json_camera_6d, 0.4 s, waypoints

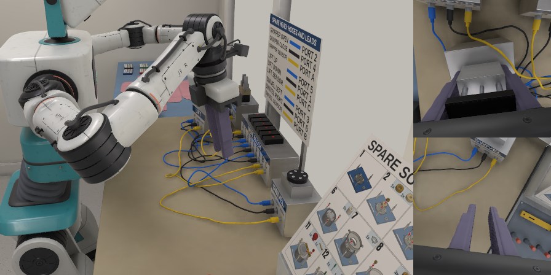R 36 23 869, 17 85 50, 48 38 -79, 23. L 9 -129 1512, -3 91 42, 40 40 -83, 64. Base. Camera 1497, 1 -90 -43
{"right": {"position": [0.036, 0.023, 0.869], "rotation": [0.863, -0.372, 0.341, 0.476, 0.377, -0.795], "gripper": 0.023}, "left": {"position": [0.009, -0.129, 1.512], "rotation": [0.917, -0.140, 0.374, 0.398, 0.401, -0.825], "gripper": 0.064}, "base": [0.000, 0.000, 0.000]}

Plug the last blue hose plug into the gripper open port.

{"right": {"position": [0.036, 0.024, 0.868], "rotation": [0.863, -0.373, 0.340, 0.476, 0.378, -0.794], "gripper": 0.023}, "left": {"position": [0.018, -0.128, 1.512], "rotation": [0.921, -0.161, 0.355, 0.390, 0.406, -0.826], "gripper": 0.054}, "base": [0.000, 0.000, 0.000]}
